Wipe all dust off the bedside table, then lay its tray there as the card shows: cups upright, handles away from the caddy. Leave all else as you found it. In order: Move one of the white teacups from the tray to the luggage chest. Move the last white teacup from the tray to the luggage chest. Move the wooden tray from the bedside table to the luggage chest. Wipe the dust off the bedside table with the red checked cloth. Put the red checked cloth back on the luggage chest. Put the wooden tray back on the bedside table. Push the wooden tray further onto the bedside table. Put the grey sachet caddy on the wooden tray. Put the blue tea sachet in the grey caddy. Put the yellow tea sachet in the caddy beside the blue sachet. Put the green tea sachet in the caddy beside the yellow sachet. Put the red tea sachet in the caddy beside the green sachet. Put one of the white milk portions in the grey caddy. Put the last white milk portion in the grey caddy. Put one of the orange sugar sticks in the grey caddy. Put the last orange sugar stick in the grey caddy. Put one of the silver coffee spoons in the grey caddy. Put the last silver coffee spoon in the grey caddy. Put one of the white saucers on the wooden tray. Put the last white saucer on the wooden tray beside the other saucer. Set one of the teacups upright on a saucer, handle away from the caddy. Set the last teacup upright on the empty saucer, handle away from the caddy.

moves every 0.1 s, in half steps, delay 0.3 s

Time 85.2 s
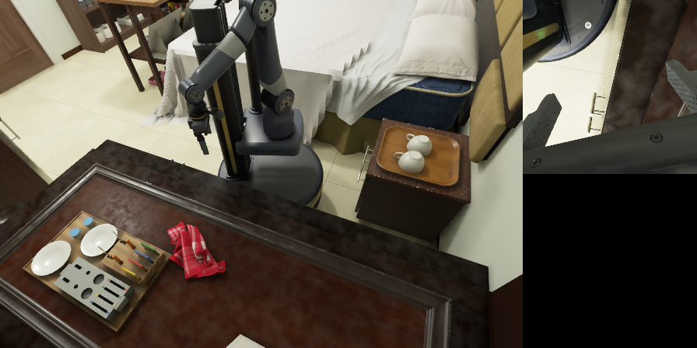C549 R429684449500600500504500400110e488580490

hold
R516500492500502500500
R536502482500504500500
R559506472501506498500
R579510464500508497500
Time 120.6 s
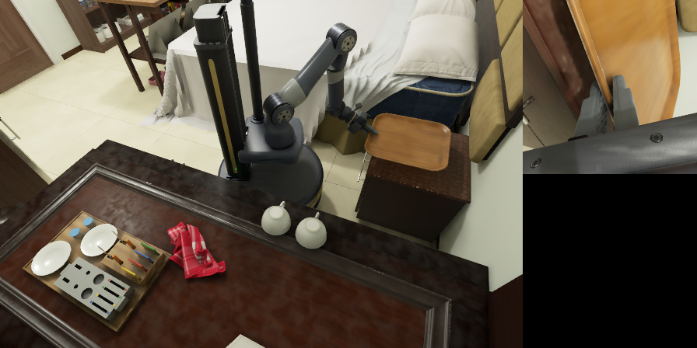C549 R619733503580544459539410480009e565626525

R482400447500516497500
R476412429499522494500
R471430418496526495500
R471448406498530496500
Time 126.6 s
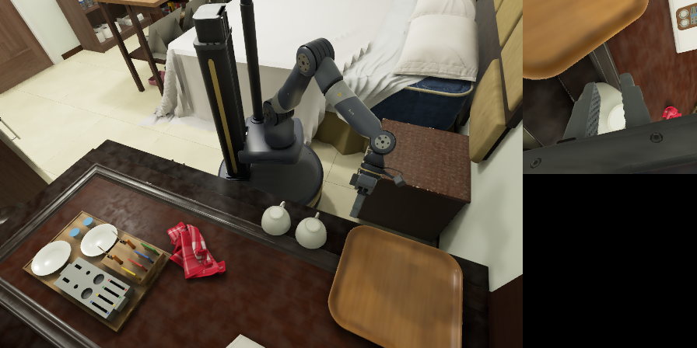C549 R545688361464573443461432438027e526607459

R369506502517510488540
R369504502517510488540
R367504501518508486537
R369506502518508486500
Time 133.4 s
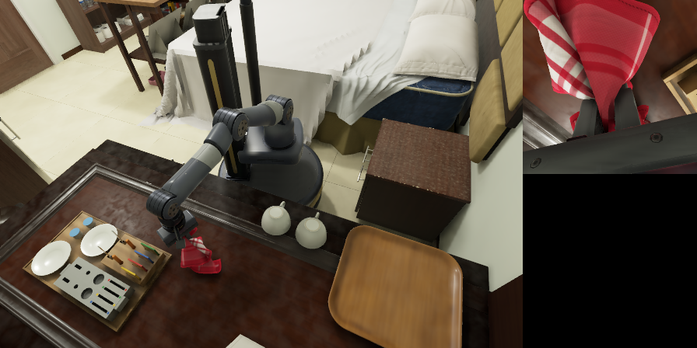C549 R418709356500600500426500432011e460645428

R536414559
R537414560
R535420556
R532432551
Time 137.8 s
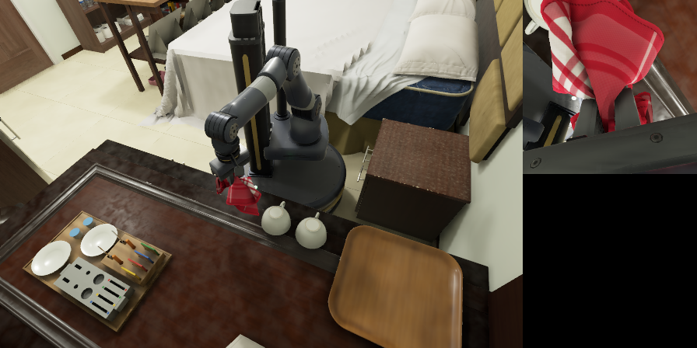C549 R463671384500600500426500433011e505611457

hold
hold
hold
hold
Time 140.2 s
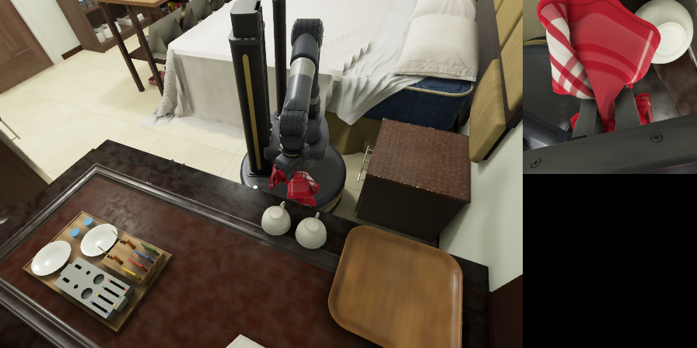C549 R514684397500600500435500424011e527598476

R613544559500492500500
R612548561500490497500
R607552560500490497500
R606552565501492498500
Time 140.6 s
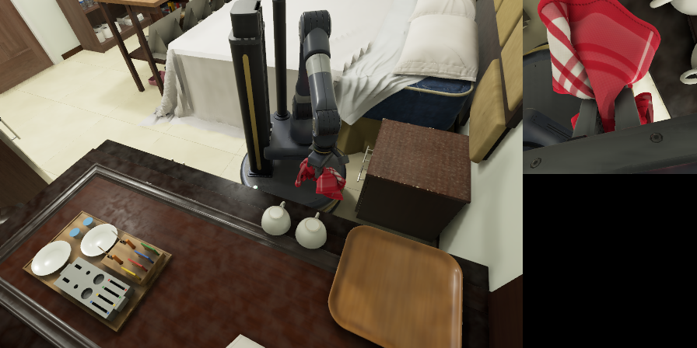C549 R539693409499600500440500420011e533596484

R604548568501492498500
R604550568501492498500
R601550568501492498500
R600550570501490498500
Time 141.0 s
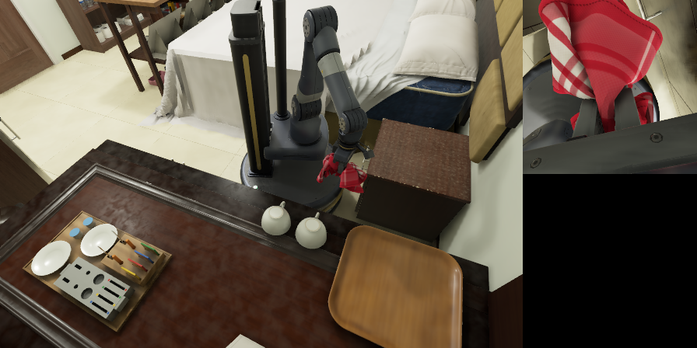C549 R559703421499600500444500417011e537596486

R597548570500490497500
R596548572500492497500
R597548578501492498500
R594546581501492498500
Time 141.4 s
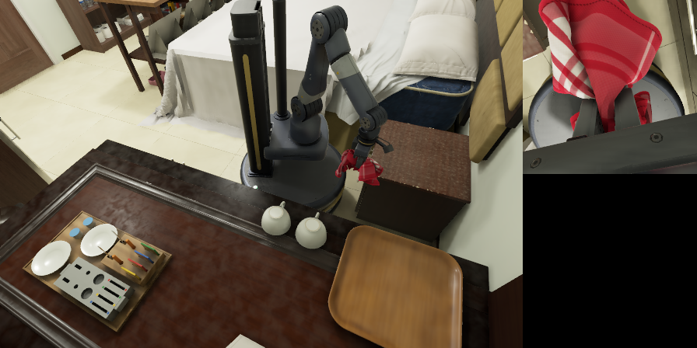C549 R581714436499600500450500414011e544597486

R590544577501492498500
R569552562501494498500
R546560539501496498500
R521554518
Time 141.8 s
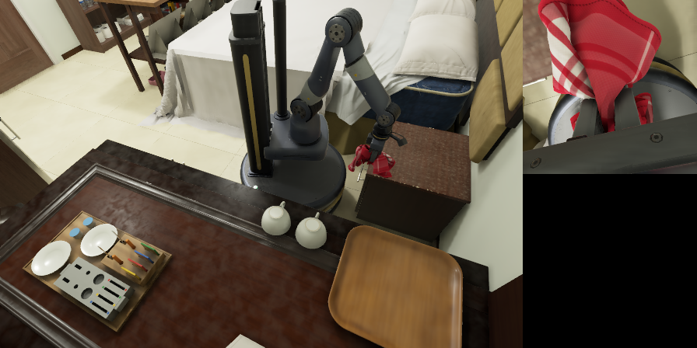C549 R600724454499600500454499411011e556599485

R509542504501498498500
R501520498
hold
hold
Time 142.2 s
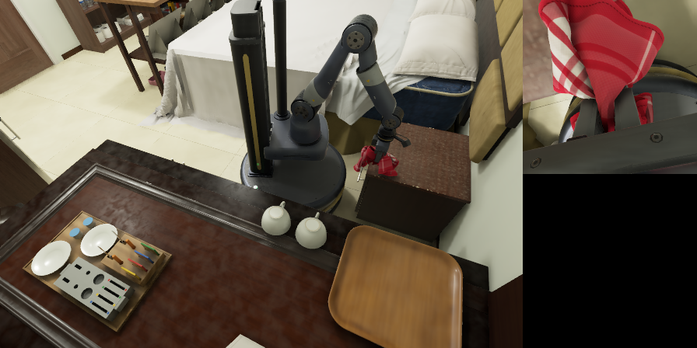C549 R609736461500600500456500410011e569605483

hold
R500500500
hold
hold
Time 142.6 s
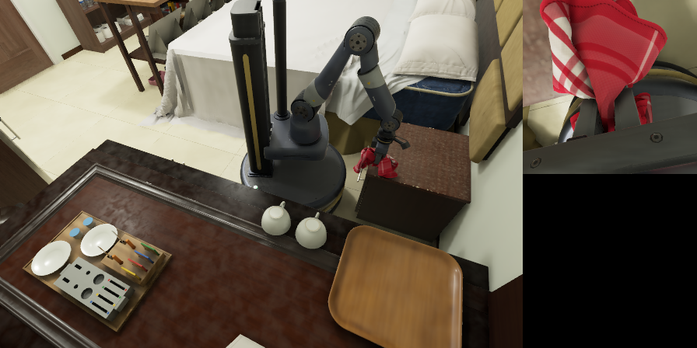C549 R609737461500600500457500410011e571606482

R498500499
hold
hold
hold
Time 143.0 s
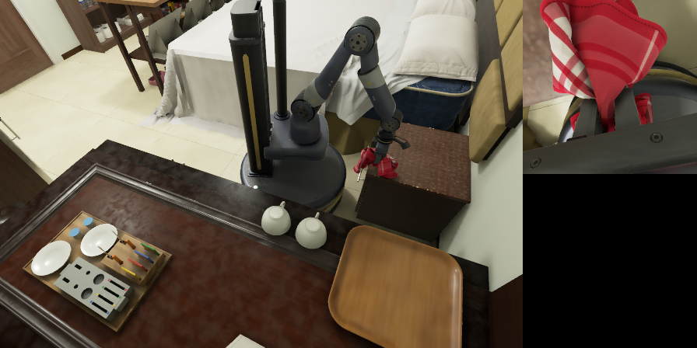C549 R609738461500600500457500410011e571606482

R497516498
R496538495
R497560490
R505570484
R541550468
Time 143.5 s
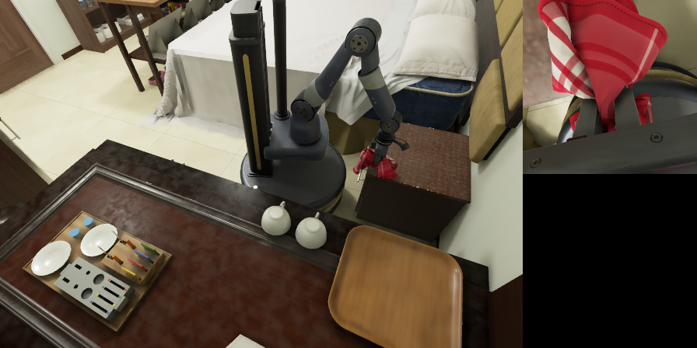C549 R608740461500600500457500410011e572607481

R581520456
R598502453
R600502453
R600502453
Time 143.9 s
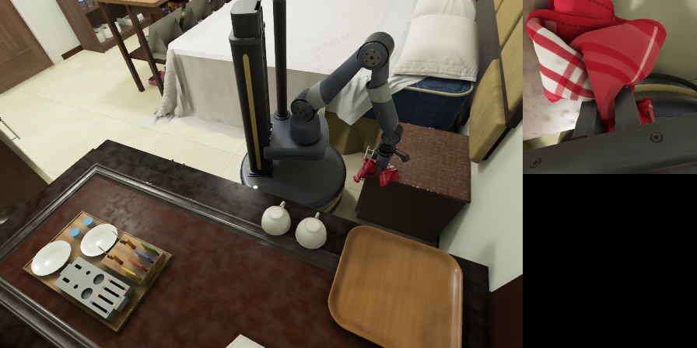C549 R614752456500600501457500410011e582615474

R600502450
R600502450496500492500
R596502452491504486500
R588502459485506476500
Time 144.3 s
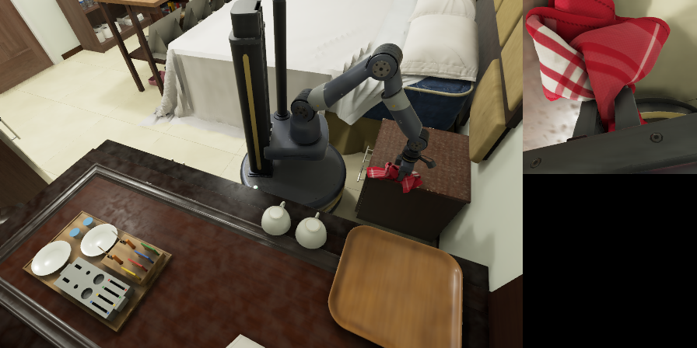C549 R636752446499600501457500410011e591624470

R576502465483508470500
R571500468481510466500
R571498468481510466500
R571500468480510467500
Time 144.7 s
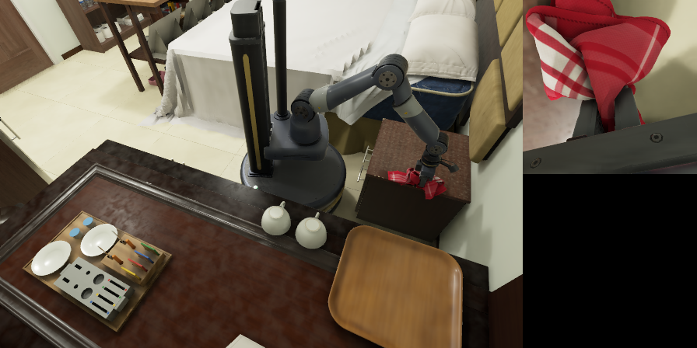C549 R655752436511599493454499411011e597632468

R570500467480510467500
R571498468478512466500
R571498468478512466500
R574498478480508470500
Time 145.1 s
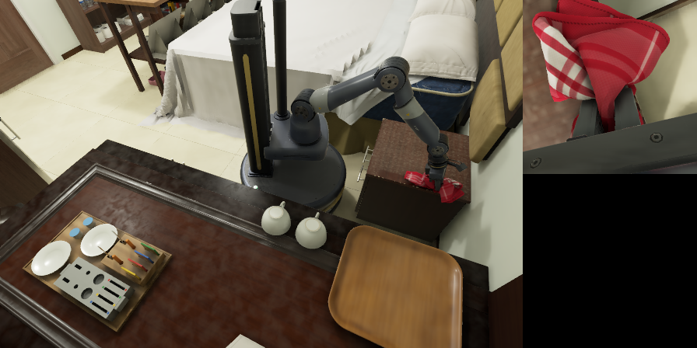C549 R670751429533592478447499415011e599635468

R574500491484506475500
R565500486486506479500
R530500460491506486500
R498502436496504492500
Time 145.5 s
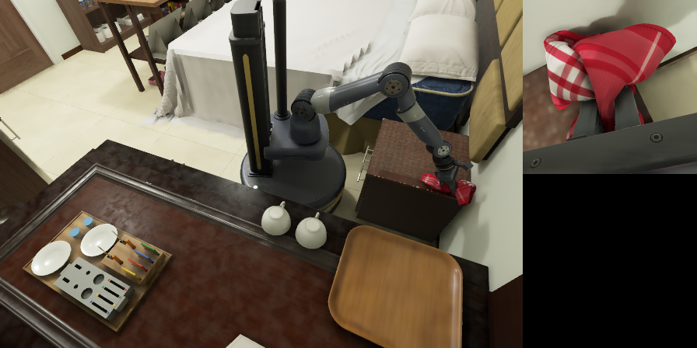C549 R686750424550578463441499420011e604641469

R487502438
R487502460498500499500
R500502497
R512502531
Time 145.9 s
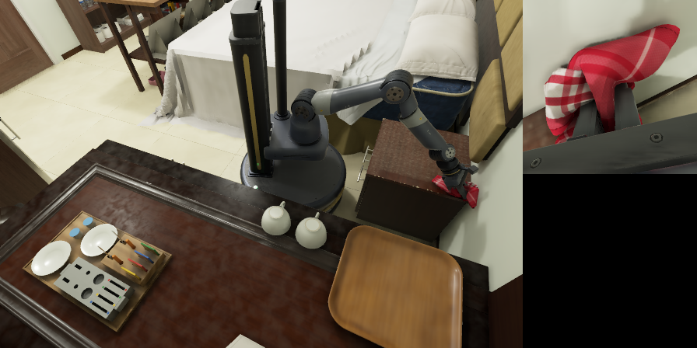C549 R691750414555572457438501422011e606647466

R526500565
R534500588
R535500604
R535502611500498500500
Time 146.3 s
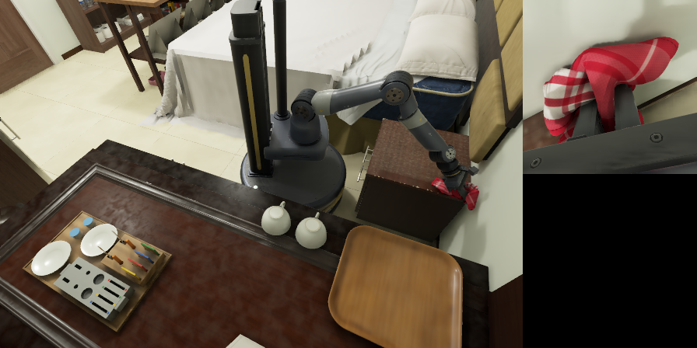C549 R692749417555571456438500421011e606647467

R539502609500496500500
R544502608502494501500
R549504604503492500500
R550502603501490498500
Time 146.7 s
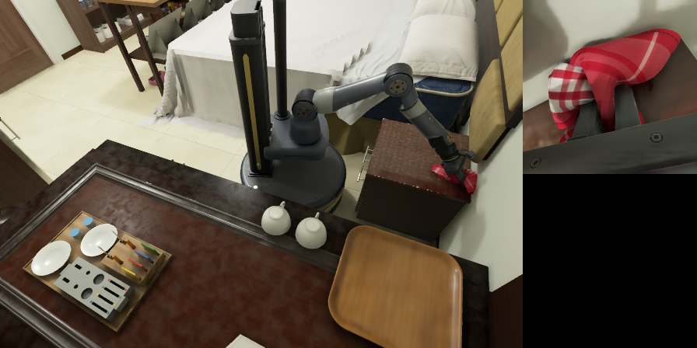C549 R701749441556571457439500421011e611647482

R552502607500490500500
R552502607500492500500
R554502608500492497500
R555502606498490496500
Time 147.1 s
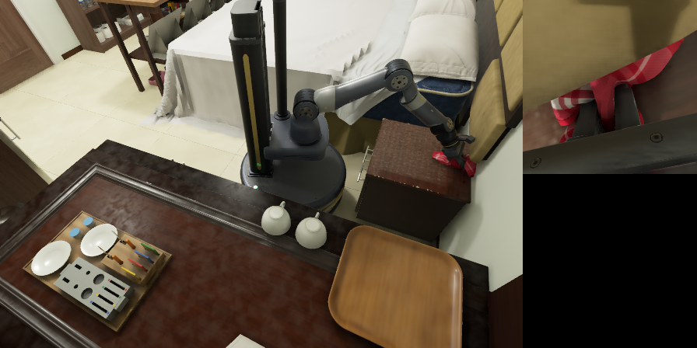C549 R710749460558571460444500417011e614649490

R558502606498488493500
R560502607498488493500
R556502605496488492500
R553502602496490492500
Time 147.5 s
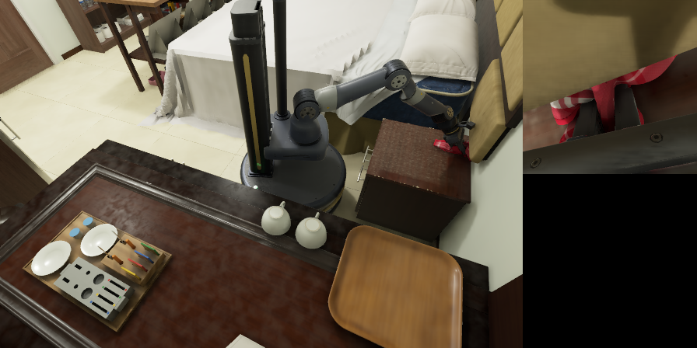C549 R722749483562570463449500414011e618656502

R548502596498492493500
R540502583
R529502562500496497500
R511504538502498501500
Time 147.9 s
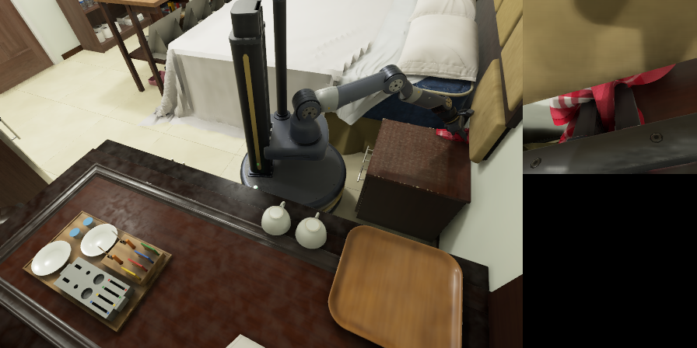C549 R733749505568565466455500410011e621667514

R487502518504498505500
R462496504506498512500
R436496499510500520500
R420502500514500528500
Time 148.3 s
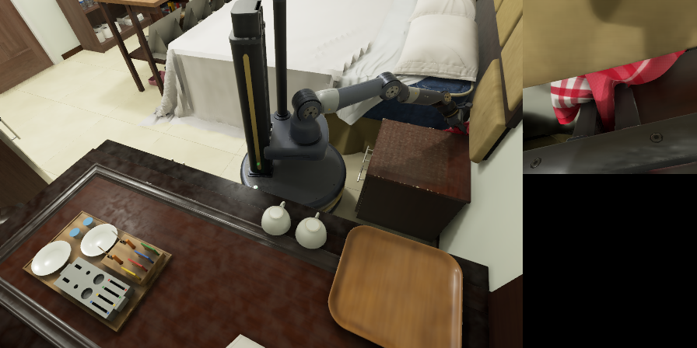C549 R738750516568565467457500410011e621679520

R421506508516500535500
R427508520517500538500
R431508528517500538500
R433508532517500538500
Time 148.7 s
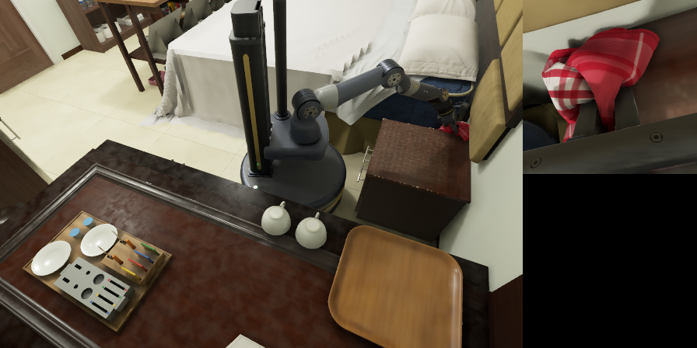C549 R725750517558577474458501409011e619664519

R435506534517500538500
R436504532518498536500
R435504534518498536500
R430504533518500536500
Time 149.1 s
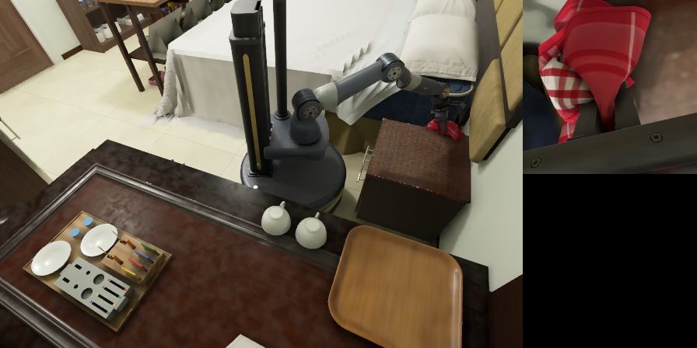C549 R709751523532594485457500410011e617656519

R423502540516500535500
R413500542514500528500
R406500549508500516500
R400500550
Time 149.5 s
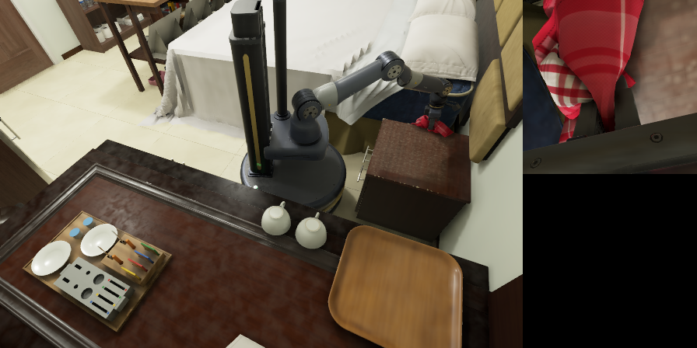C549 R696751529510599496457500410011e616654518

R396500549
R395500546
R395500546
R398500549
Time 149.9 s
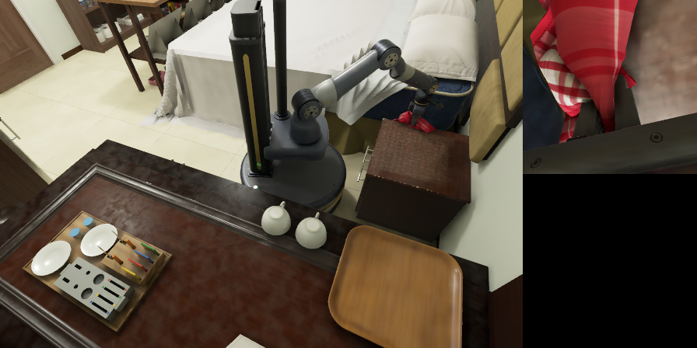C549 R676751539501600500457500410011e611644522

R408500549
R426500545
R448500533
R466502522
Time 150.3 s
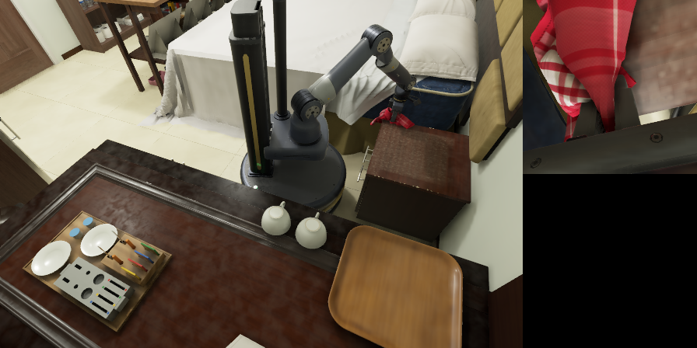C549 R654751550501600500457500410011e601631528

hold
R496498502
R500498500
hold
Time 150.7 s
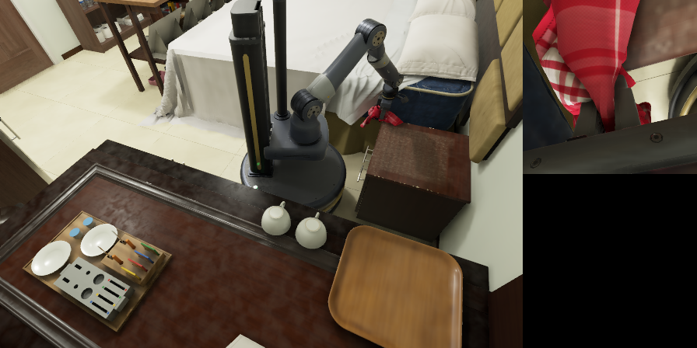C549 R643752556500600500457500410011e595627533

hold
hold
hold
hold
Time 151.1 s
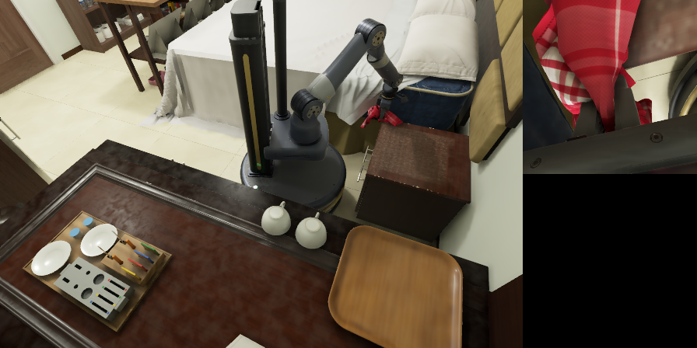C549 R643752556500600500457500410011e595627533

R499500482
R499502462
R496500439
R490498420
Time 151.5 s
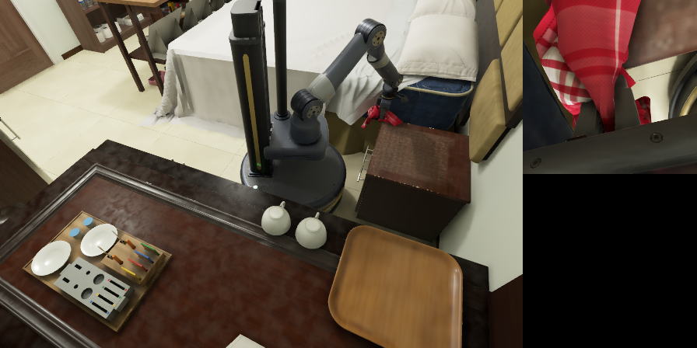C549 R643752556500600500457500410011e595627533

R478498403
R462498397
R452498397
R450498400
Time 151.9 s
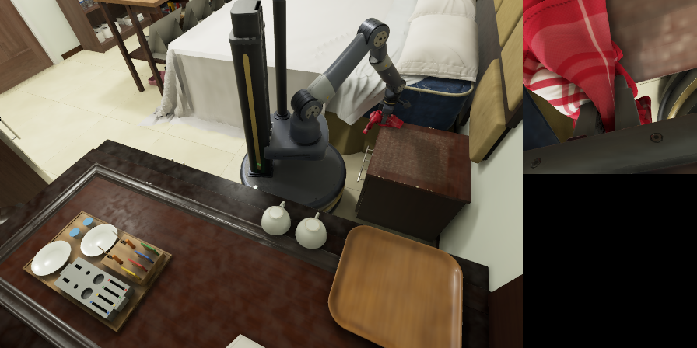C549 R642751542500600501457501410011e596625527

R450500400
R450502400
R450504403
R452504404
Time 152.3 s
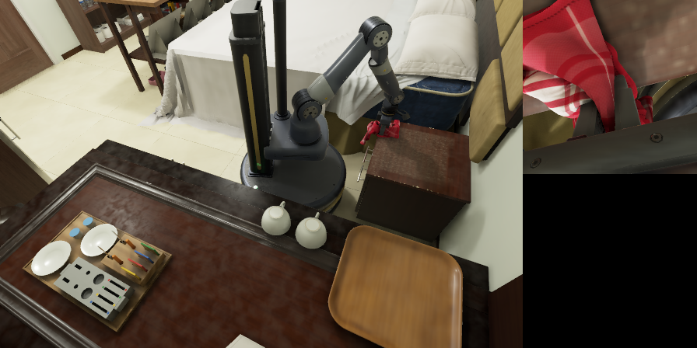C549 R633751520501600501457501410011e593619515

R452504401
R449504402
R449504402
R450506400
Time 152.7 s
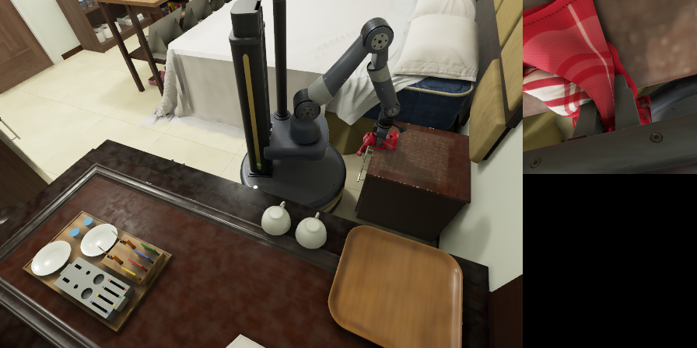C549 R623752499501600501457501410011e590615502

R450504403
R448504406
R450504417
R454506431
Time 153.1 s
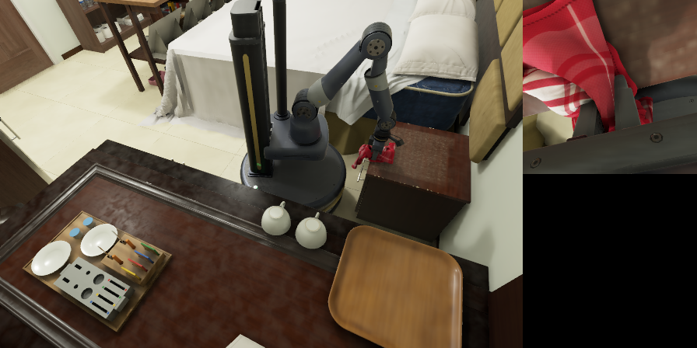C549 R612752478501600501457501410011e586614488

R465506446
R476504462
R487504480
hold
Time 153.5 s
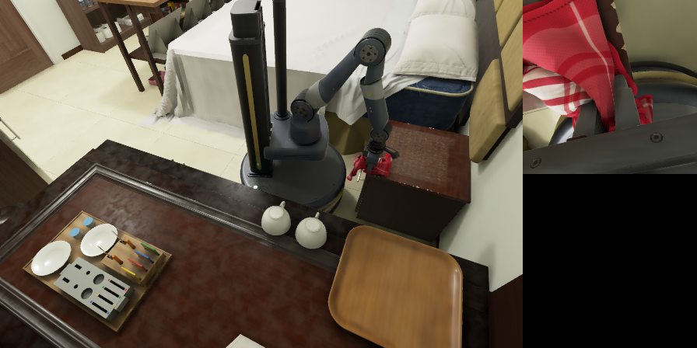C549 R602752461501600501457501410011e580613475

hold
hold
hold
hold
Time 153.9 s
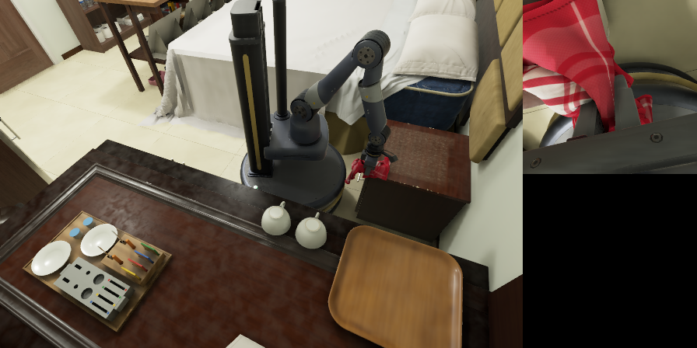C549 R600752457501600500457501410011e578613472

hold
hold
R519504502
R541504506
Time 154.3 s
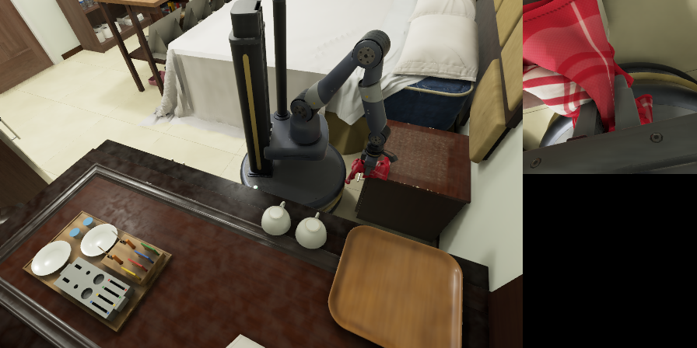C549 R600752457501600500457501410011e578613472

R568504513
R589504524
R587504550
R578504576
R565504594
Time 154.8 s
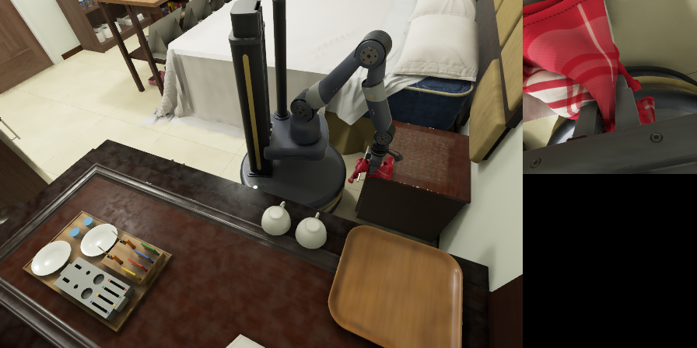C549 R607752458500600500457500410011e581614474

R556504602
R552504607
R549504604
R551504608
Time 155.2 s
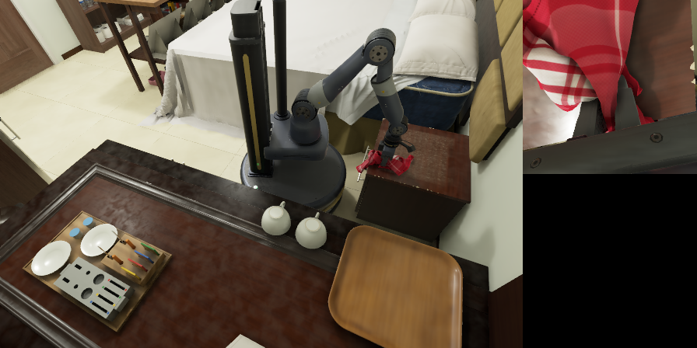C549 R624752475500600500457500410011e590617488

R553506610
R556506609
R554504608
R554504608
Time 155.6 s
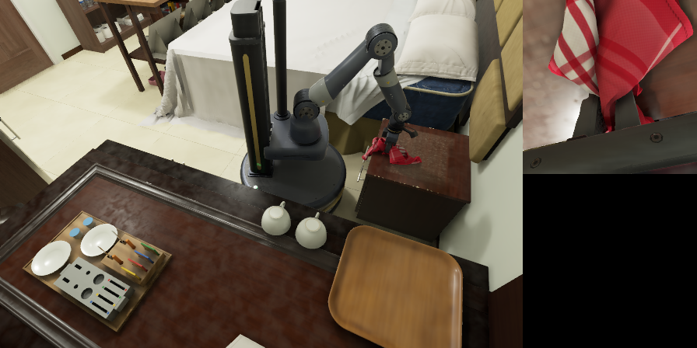C549 R633752495500600500457500410011e594619498

R554506605
R552506607
R553506602
R568504573
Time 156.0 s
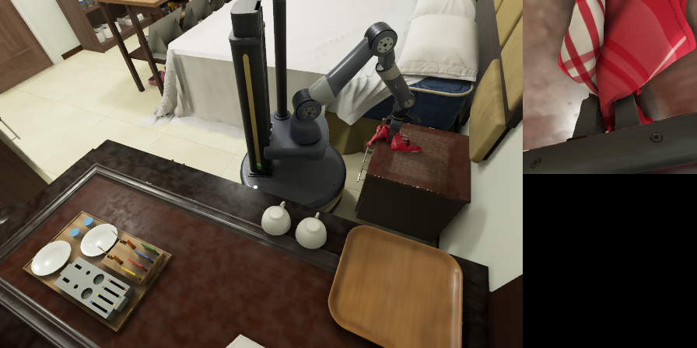C549 R645752517500600500457500410011e598623511

R578504533
R551504476
R511504428
R477506400
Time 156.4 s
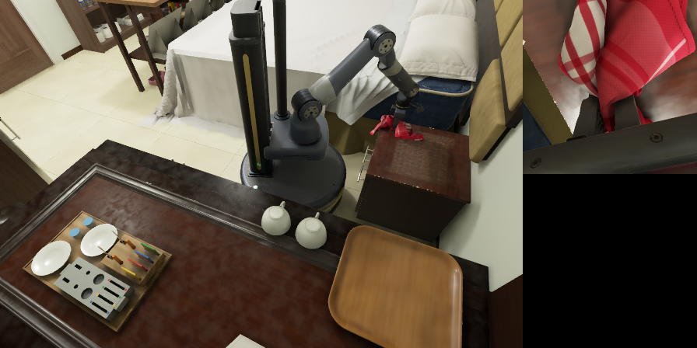C549 R659752536500600500457500410011e604633522

R456506395
R446504395
R445504394
R444506395
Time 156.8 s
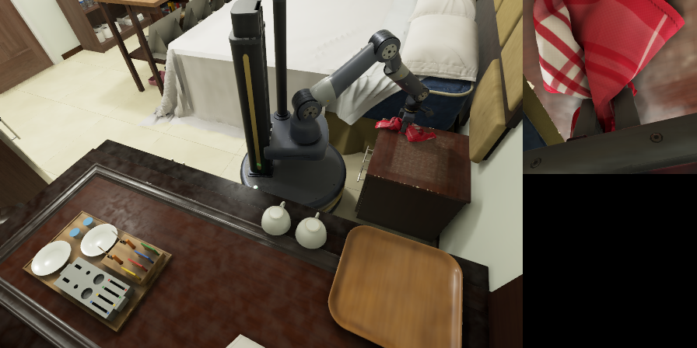C549 R661752524501600501457501410011e604631514

R444506401
R446506399
R450506397
R450508397
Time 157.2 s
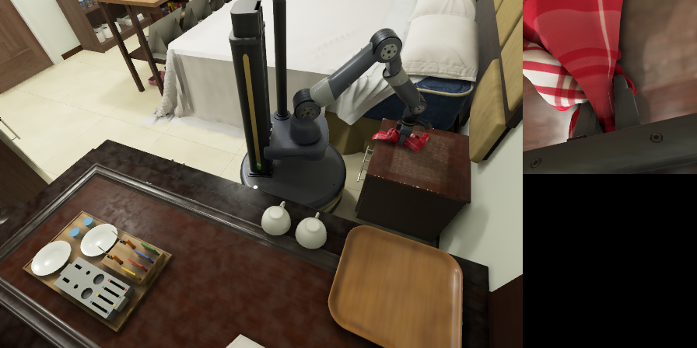C549 R649752498501600501457501410011e599624498

R448510396
R448510396
R454510398
R486508405
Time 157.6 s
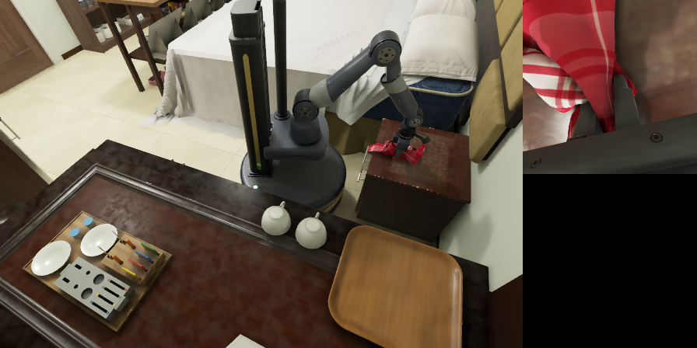C549 R640752479501600501457501410011e596622489

R523506422
R556506479
R568506543
R568506586
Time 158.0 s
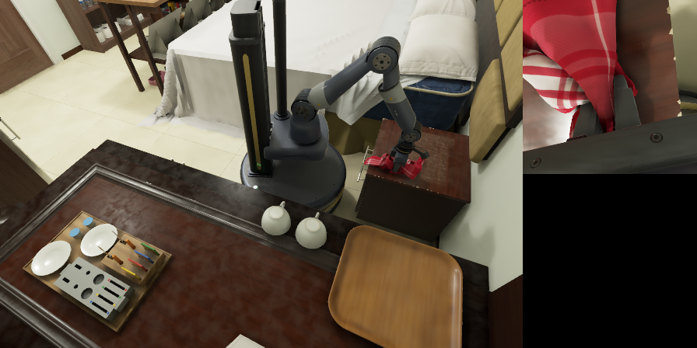C549 R633752458501600501457501410011e591622476

R559504602
R554504605
R552504607
R551504606
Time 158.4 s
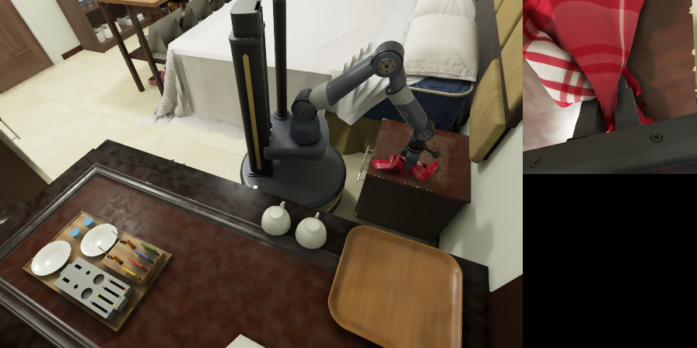C549 R645752462500600500457500410011e597626480

R550504607
R548504606
R549502604
R552502607
